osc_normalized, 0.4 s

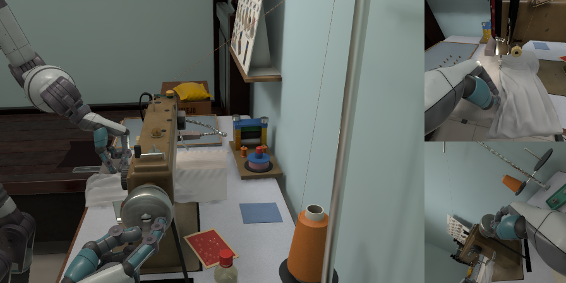R 578 -465 152, -2 100 8, 100 2 0, 0, tips 44 96 117, 36 129 152, 7 50 81. L 449 7 19, 18 -46 -87, -87 -49 9, 0, tips 22 -46 153, 25 -68 154, 9 -54 91. Base. Camera 751 -983 547, -3 91 -41, 100 3 -2

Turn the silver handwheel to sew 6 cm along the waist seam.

[-0.356, -0.034, 0.091, 0.000, 0.000, 0.000, 0.99, 0.000, 0.000, 0.000, 0.006, 0.037, -0.009, 0.000, 0.000, 0.000, 0.002, 0.003, 0.000, 0.000, 0.000, 0.000, 1.00, 0.000, 0.000, 0.000, 0.000, 0.000, 0.000, 0.000, 0.000, 0.000, 0.002, 0.001, 0.003]
